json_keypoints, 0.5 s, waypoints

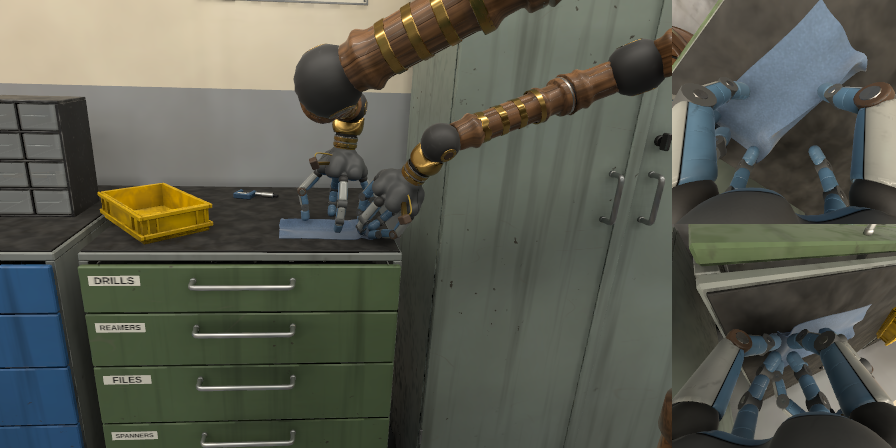R 564 487 977, 41 44 -80, 57 56 60, 20, tips 0 -19 178, 20 0 179, 0 20 179, -19 0 179. L 634 566 979, -5 11 -99, -4 99 11, 130, tips 0 75 179, 75 0 179, -1 -75 179, -74 0 179. Camera -518 647 1344, 95 -7 -31, -6 -100 3
{"right": {"points": [514.1, 434.3, 1072.9, 552.5, 476.0, 965.3, 575.0, 498.1, 989.1], "thumb": [0.0, -19.5, 178.4], "index": [19.5, -0.1, 179.0], "middle": [-0.3, 19.7, 178.9], "ring": [-19.5, 0.3, 178.9]}, "left": {"points": [639.9, 552.3, 1097.7, 631.4, 640.0, 987.1, 636.9, 491.4, 970.1], "thumb": [0.0, 74.5, 179.1], "index": [74.6, 0.1, 178.7], "middle": [-1.0, -74.8, 179.0], "ring": [-74.2, -0.1, 179.1]}}

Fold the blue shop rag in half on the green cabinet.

{"right": {"points": [513.1, 434.0, 1069.9, 548.6, 473.2, 959.5, 576.2, 500.1, 988.4], "thumb": [0.0, -27.5, 182.4], "index": [19.9, -0.1, 179.2], "middle": [-0.3, 20.0, 179.1], "ring": [-19.8, 0.2, 179.2]}, "left": {"points": [639.7, 566.5, 1088.0, 638.5, 643.6, 968.8, 637.6, 492.0, 967.2], "index": [74.9, 0.1, 178.7], "middle": [-3.3, -76.8, 179.1], "ring": [-74.6, -0.1, 179.1]}}
